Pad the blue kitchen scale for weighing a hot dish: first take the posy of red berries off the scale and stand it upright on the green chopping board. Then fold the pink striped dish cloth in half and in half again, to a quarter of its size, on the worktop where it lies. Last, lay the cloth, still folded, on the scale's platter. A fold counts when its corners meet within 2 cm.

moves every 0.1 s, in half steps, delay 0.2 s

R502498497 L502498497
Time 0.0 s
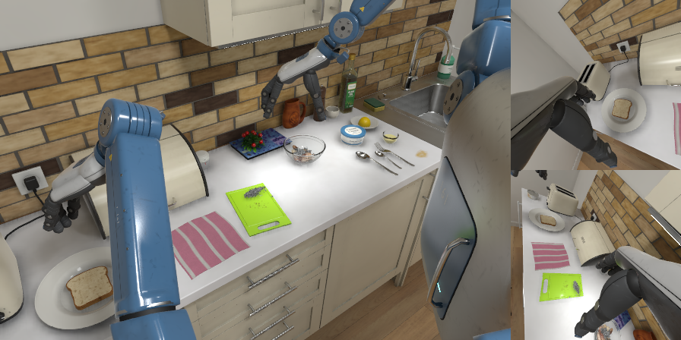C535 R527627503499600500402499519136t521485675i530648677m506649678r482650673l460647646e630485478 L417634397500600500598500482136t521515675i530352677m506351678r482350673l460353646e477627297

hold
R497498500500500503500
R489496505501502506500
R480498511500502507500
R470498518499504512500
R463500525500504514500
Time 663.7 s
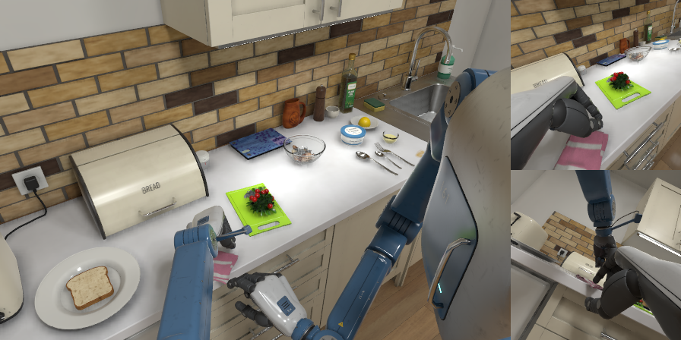C535 R484713407435552555469416544023t521536676i522597678m508562605r486558593l470555585e602685449 L478701445530591529529520407000t519442677i524426679m509438600r486442589l470444581e480632292

Lt502498499i500497500m500500503r500501503l500501502
Li500497500m500500503l500500503
Lm500500502r500500502
Lt501496499
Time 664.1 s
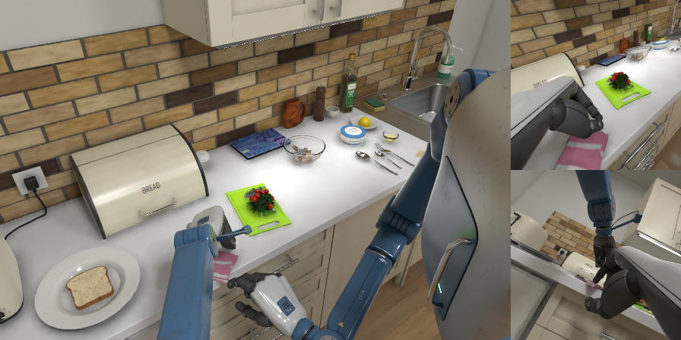C535 R484713407435552555469416544023t521536676i522597678m508562605r486558593l470555585e602685449 L478701445530591529529520407000t519445677i525428678m509438602r486443591l469444582e480632292

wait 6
Lt501497499
hold
hold
hold
Lr500500499l501500499
Lm500500499
hold
hold
Li500496501
hold
Lt501497498
hold
Lt501496499i500498500m500500499r500500499l500500499
Lt501495499i500498500m500500497r500499497l500500498
L504502498i500498500m500500496r500499497l500500497
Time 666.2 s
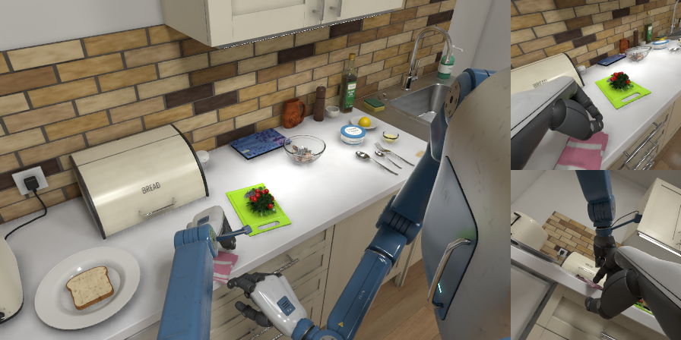C535 R484713407435552555469416544023t521536676i522597678m508562605r486558593l470555585e602685449 L478701445530591529529520407000t519445676i525428678m509438602r486443591l470444582e480632292

L504512498t501496498i500497500r500499497
L502518497i500497500m500500498l500499498
L501518496i500497500
L500512493502500501500
L502508490m500500499r499500499
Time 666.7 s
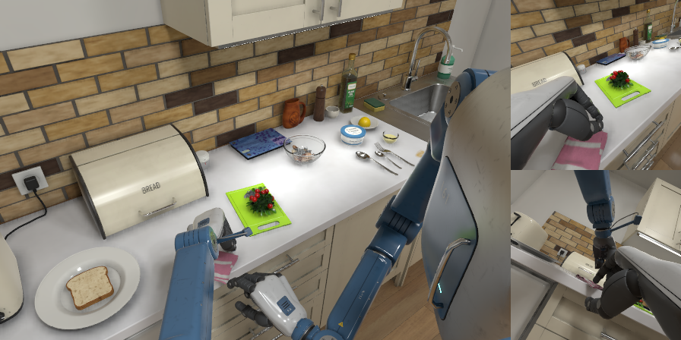C535 R484713407435552555469416544023t521536676i522597678m508562605r486558593l470555585e602685449 L478703445530591529529520406000t519446676i526429678m509438598r486442587l469443579e481634292

L499506487i500496500
L499506487r500500499
L499508487t502485497i501506497r501500500
L500508490t503473492i503518492r500500499l501500499
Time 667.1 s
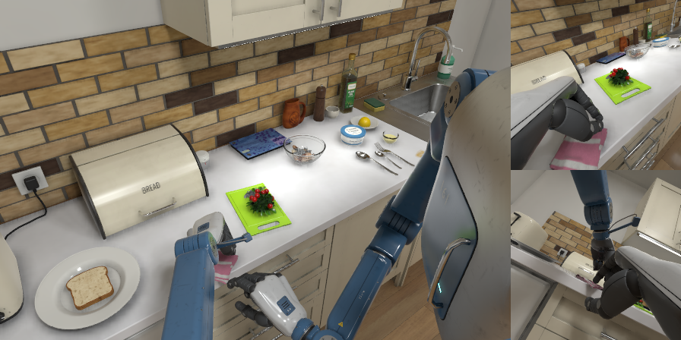C535 R484713407435552555469416544023t521536676i522597678m508562605r486558593l470555585e602685449 L478706444529591530529521407000t519446676i526429678m509438597r486442586l469443578e481635291

L501510491t505464487i505527486m500499497r499499497l501499497
L500510493i500526486m500500496r499499496
Lt508471488i499523487m500500496r500499496l500499497
L501506496i505526487m500499496r500499497l500499497
